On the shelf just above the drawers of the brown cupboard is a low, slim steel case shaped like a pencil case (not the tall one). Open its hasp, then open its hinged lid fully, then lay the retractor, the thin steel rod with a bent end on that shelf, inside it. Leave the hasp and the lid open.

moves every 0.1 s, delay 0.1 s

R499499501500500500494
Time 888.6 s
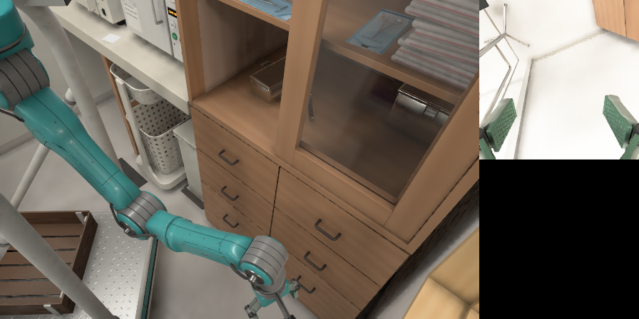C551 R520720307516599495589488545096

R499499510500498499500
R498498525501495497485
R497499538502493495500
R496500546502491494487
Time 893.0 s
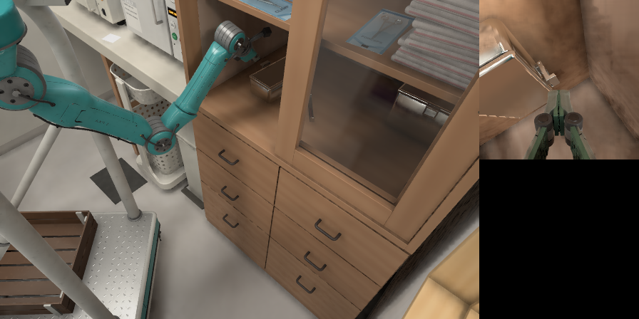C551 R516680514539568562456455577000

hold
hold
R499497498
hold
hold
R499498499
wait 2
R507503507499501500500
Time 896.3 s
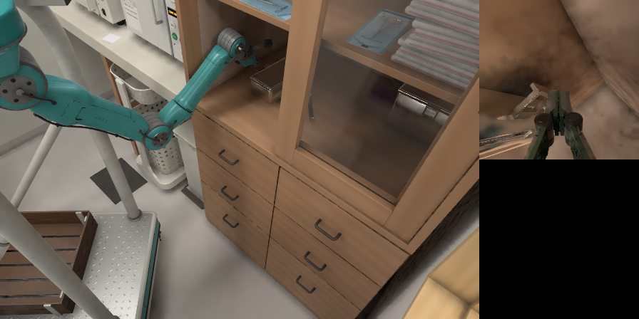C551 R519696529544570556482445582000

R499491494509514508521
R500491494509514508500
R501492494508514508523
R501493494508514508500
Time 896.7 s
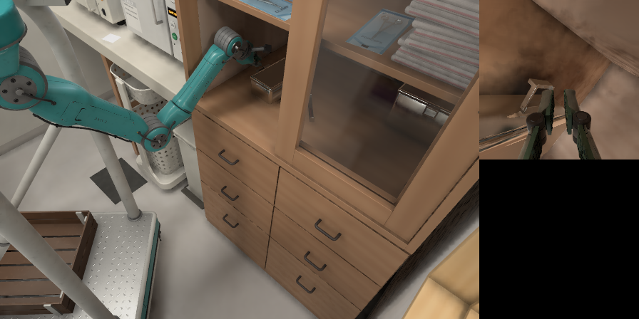C551 R519693527547568556507434574027

R502494495509514508505
R502495495509514508500
R501495495509514508500
R500496496509514508500
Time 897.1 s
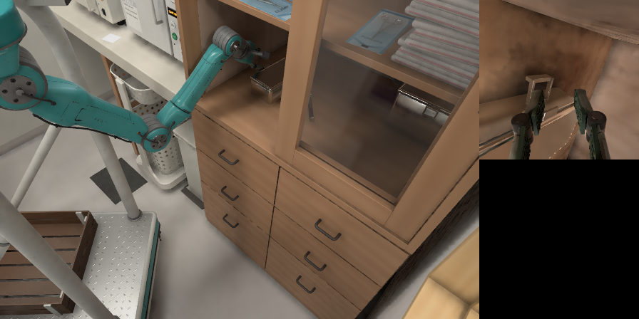C551 R520691525551566555531427561036

R500497497508514508500
R500497498508514508500
R499497498508513507500
R499498499505508504500
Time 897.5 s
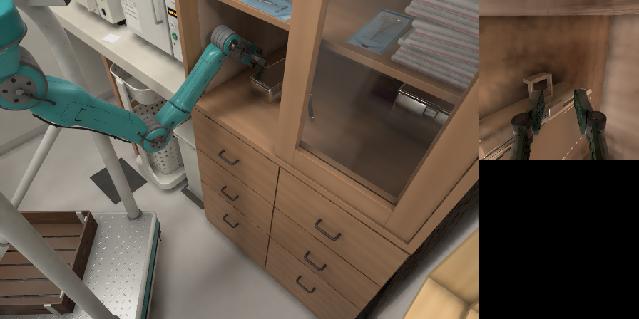C551 R520690524554566552549425544036

hold
hold
hold
R504500497500501501500
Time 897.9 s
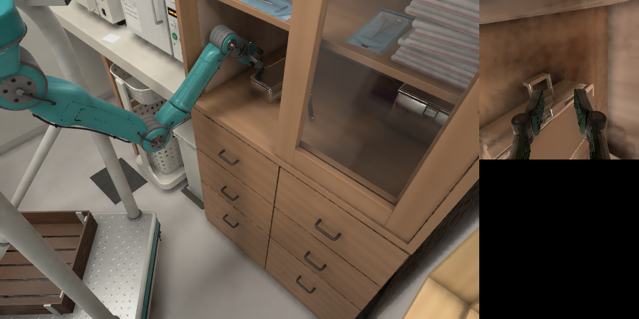C551 R520690524555566551555425537036

R508502495500503501500
R509503495500503501500
R509504496500503501500
R508503498
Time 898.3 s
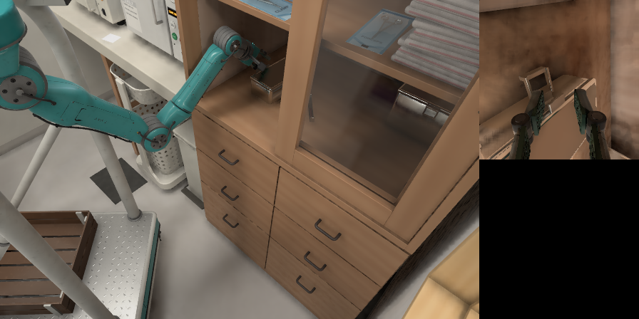C551 R525692522556567549558426535036

R505503501
R502500501
R500495500
R499490498500501500500
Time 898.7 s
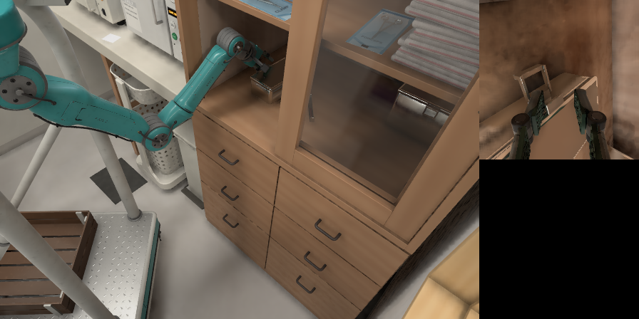C551 R527692523556567549558426535036

R500485497501501501500
R502479497503502500500
R505475495504504498500
R507473492506506498500
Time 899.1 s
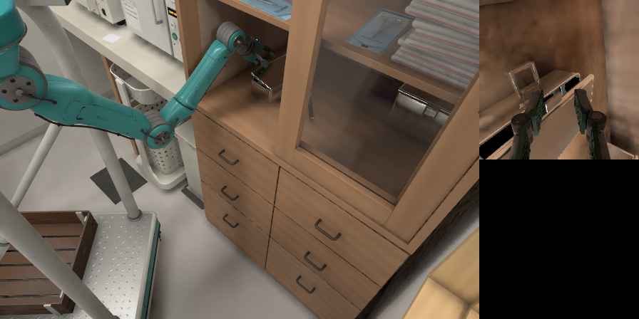C551 R527686522558566549559425531036

R509471488508506497500
R511472486508506496500
R511475485508506497500
R512477483508506497500
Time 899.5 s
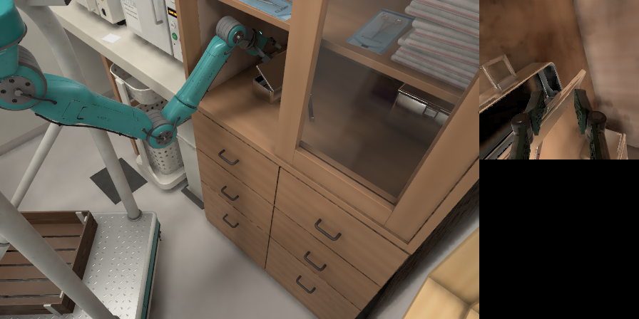C551 R533673516566556550558420515036

R515480481507506498500
R516482479507506499500
R518484477506506499500
R519489477505505499500
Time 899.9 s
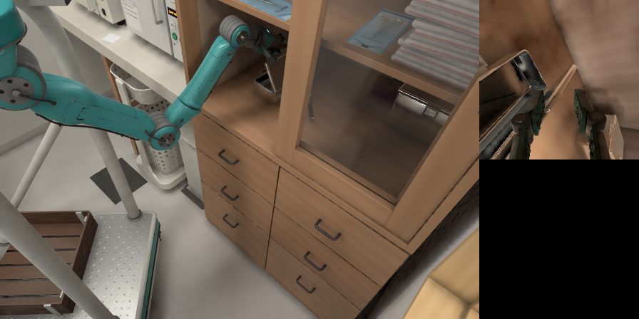C551 R540665507571550550557418501036

R520492477505505500500
R519496478505505501500
R518500480503505502500
R514502484502504502500
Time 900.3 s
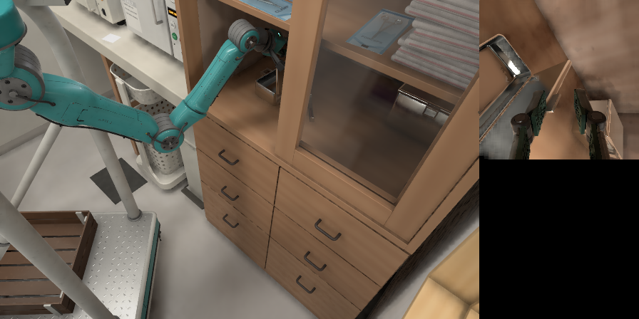C551 R549663497574547548558419491035

R510503488502502501500
R505502493501501500500
hold
hold
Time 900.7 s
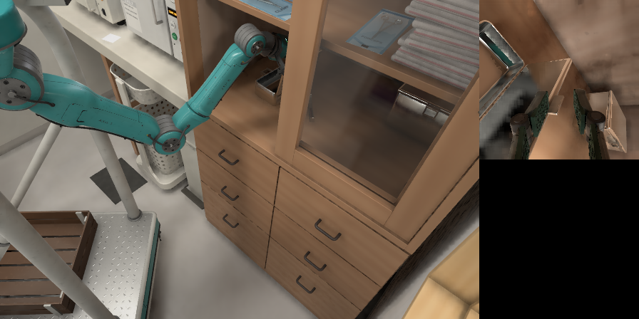C551 R552664494575547547558420488035

hold
hold
hold
R498498500
R498498501
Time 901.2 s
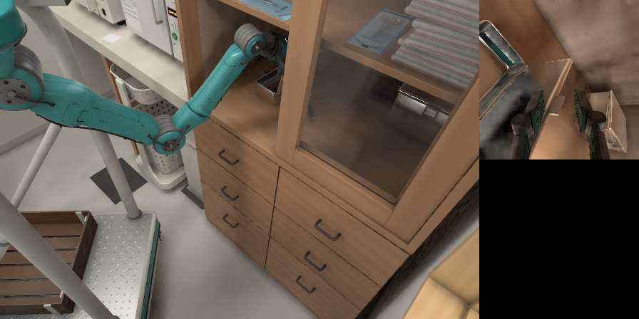C551 R552665494575547547558419488036

hold
hold
hold
R503499495
R507499491501501501500
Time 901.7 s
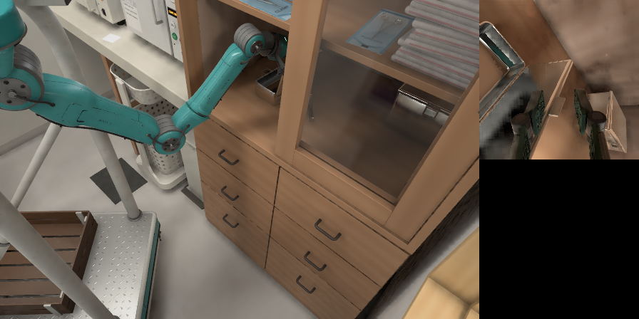C551 R552664494575547547558419488036

R507499491
R505499493501501500500
R504499494501501500500
R503498495
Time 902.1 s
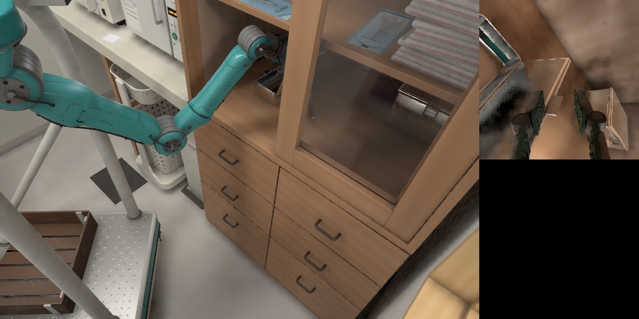C551 R555665491575547547559420487036

hold
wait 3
R499499499
R499499498
hold
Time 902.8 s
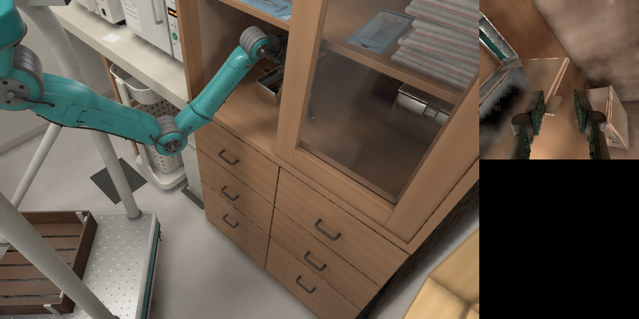C551 R556665490575547547559420486036

hold
hold
R497498502
R495498505
R493497507499499499500
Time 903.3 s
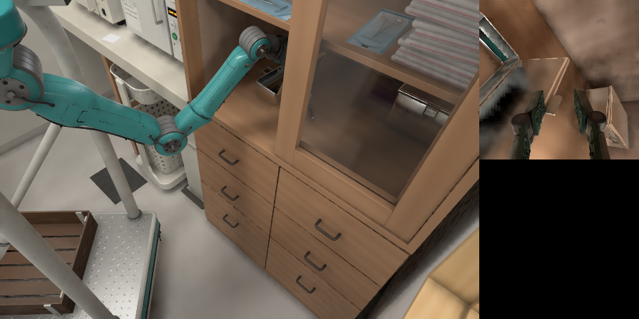C551 R555665491575547547559420486036

R493496510499499497500
R500491515501499494500
R509487520504499493500
R521483519509501495500
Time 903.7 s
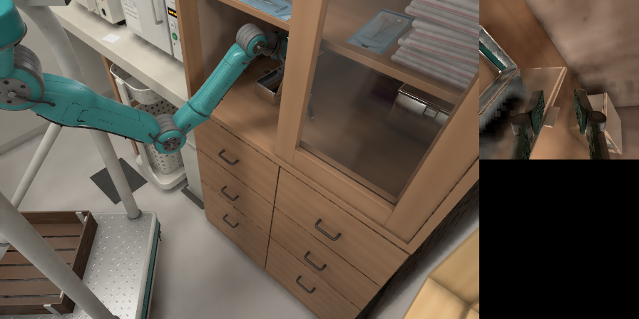C551 R556662498577541548553417486036

R532481515514503498500
R538485505517504502500
R539491493517504507500
R536501482514503511500
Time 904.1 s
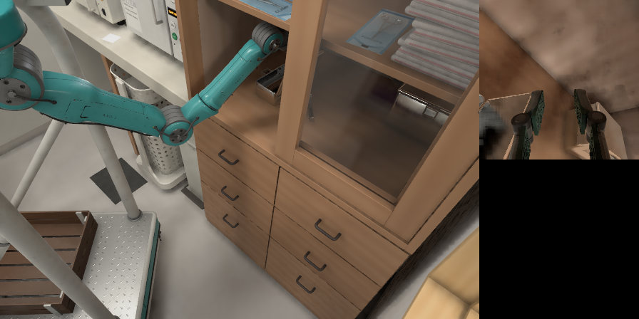C551 R572656501579532552555424464036

R532510475509503513500
R525520474504502515500
R518526477499501516500
R510528482495501515500
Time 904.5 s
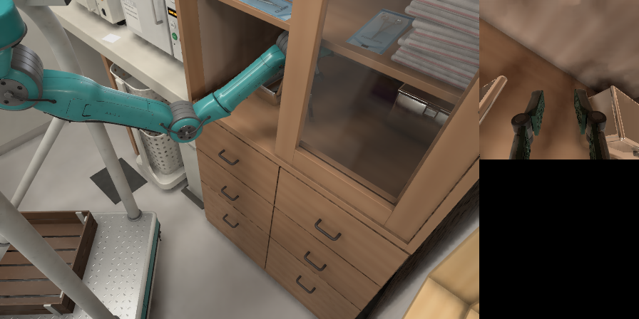C551 R584665491572545553568441457036

R502527486493501514500
R498525489492500514500
R497521491491500514500
R495520492491499514500
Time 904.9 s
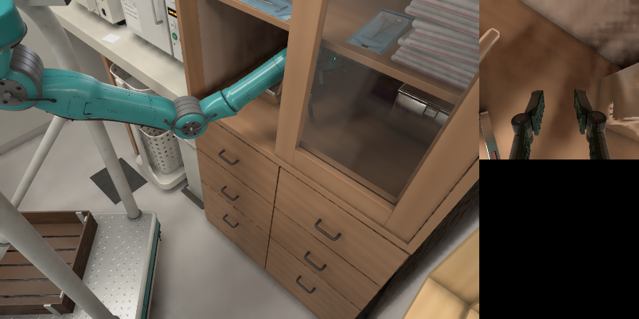C551 R584677486560565546580453463036

R493520493492498513500
R492522493492498514500
R490522494492498514500
R486520495493498514500
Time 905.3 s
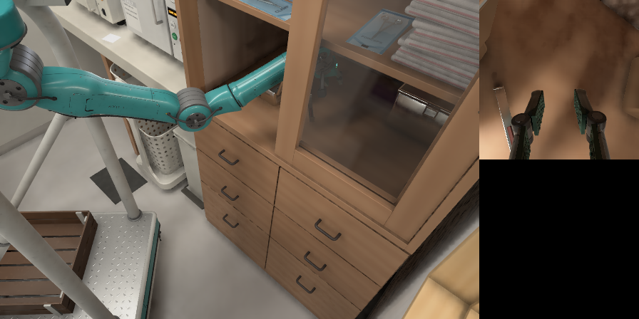C551 R581688483543581539590467471036

R482517496495497515500
R478508495497497515500
R476498494498497515500
R477494494499497514500
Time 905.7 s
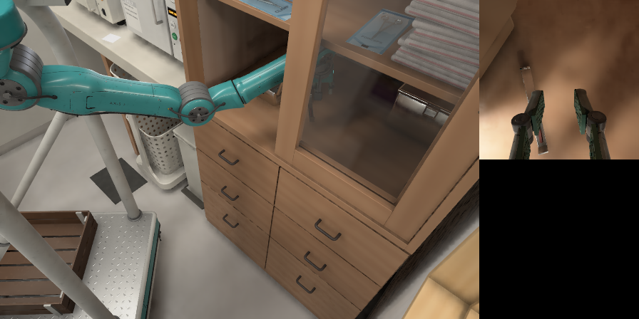C551 R573692481525590536595483475036

R480494495500497511500
R488500497500498507500
R494507500500499504500
R497506500500500502500
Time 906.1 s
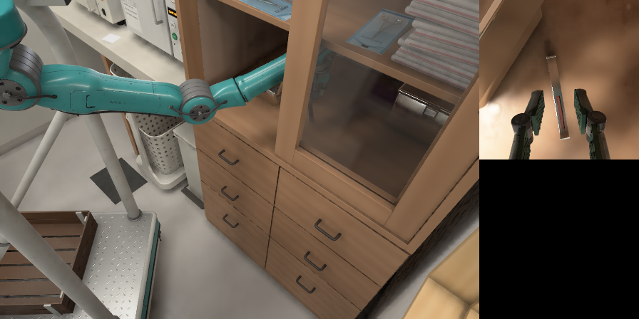C551 R567693480510593536598498479036

hold
hold
R499508501
R499519502
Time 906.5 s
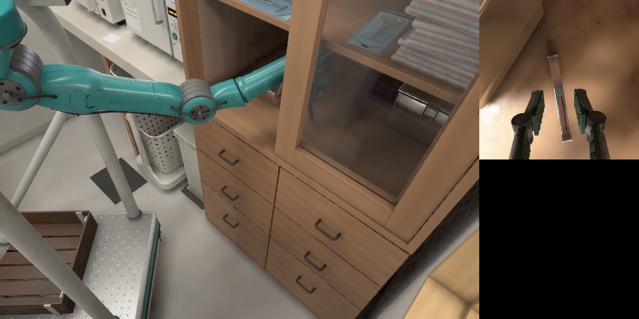C551 R567695480510593536598498478036

R498523503501499500500
R498521502
R499518501
R500514501
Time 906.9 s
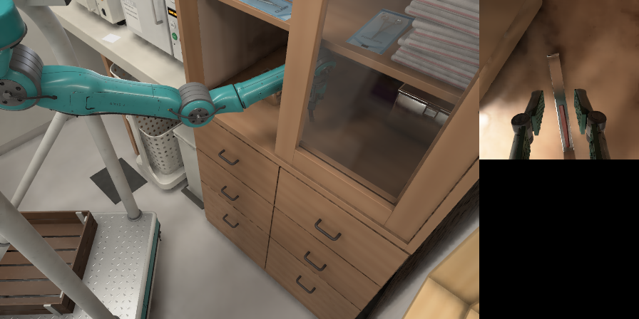C551 R566706481509592537598499479036

R500509500
R499505500
R499502499500501500500
hold
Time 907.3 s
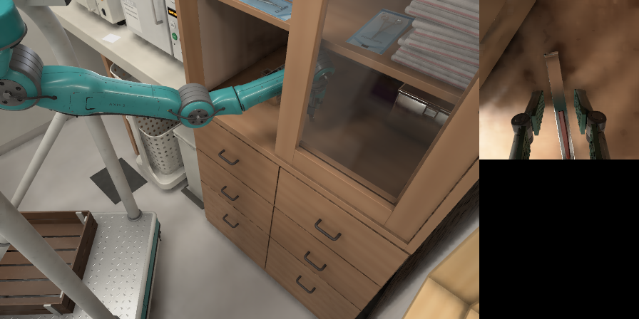C551 R567709482509592537598499479036

R499500500500500500464
hold
hold
hold
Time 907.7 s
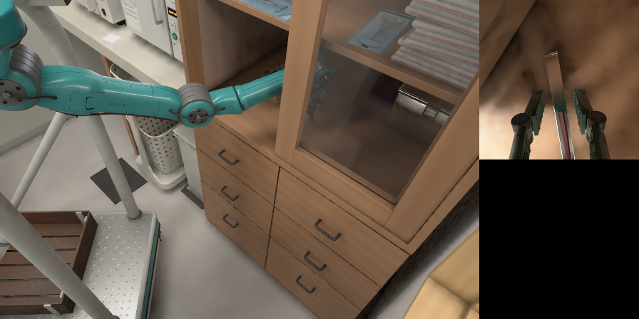C551 R567709482509592537598499479029

R499500499
hold
hold
hold
hold
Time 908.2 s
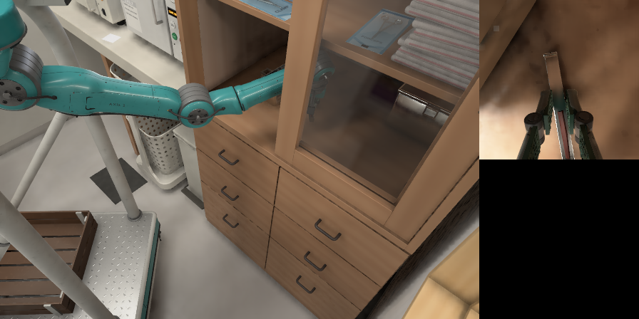C551 R567709482509592537598499479015

hold
R499493498500501499500
R498486496499503500500
R497482489496510501500
R497482482494517501500
